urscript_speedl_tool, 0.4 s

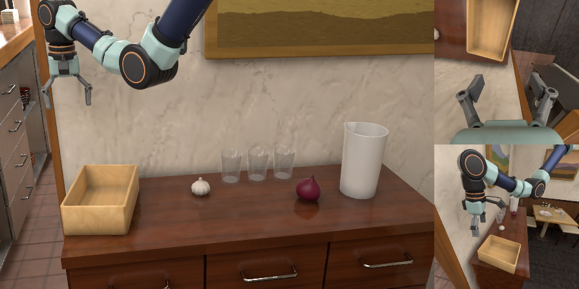R -385 365 1112, 0 100 0, -94 0 -35, 87. Base. Camera 649, 1 39 92, 100 -2 0

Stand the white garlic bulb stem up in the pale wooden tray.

speedl(in_tool([0.034, -0.159, 0.142, 0.00, 0.01, 0.60]), a=5)
rq_move(38)
set_base([0.001, 0.001, 0.000])
